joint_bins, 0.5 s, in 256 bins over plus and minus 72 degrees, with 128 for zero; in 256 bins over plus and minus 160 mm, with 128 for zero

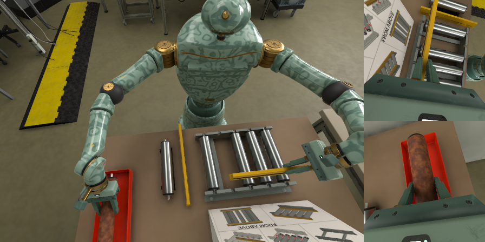R joints 107 45 -97 49 -99 58 -20, 772 -430 889, 59 8 -80, 13 -99 0, 49. L joints 106 42 -69 72 -102 107 -84, 634 208 1011, 8 -58 -81, -99 -13 0, 11. Torso joints 192. Base. Camera 781 -136 1583, -50 -3 -87, -2 100 -2

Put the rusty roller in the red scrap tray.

127 127 129 124 129 129 125 46 128 128 128 128 128 128 128 0 128 128 128 128
